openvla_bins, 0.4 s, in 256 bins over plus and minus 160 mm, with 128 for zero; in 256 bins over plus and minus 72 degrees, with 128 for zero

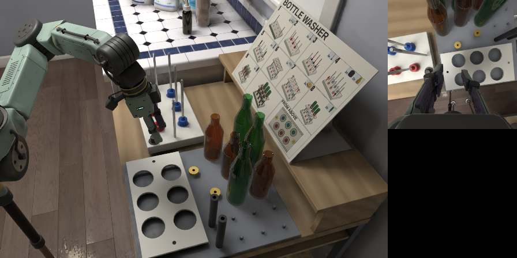R -99 3 852, 25 67 70, 12 70 -71, 40. Base. Camera 1582, 1 -71 -70

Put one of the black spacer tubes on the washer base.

178 176 67 128 136 133 85 128 128 128
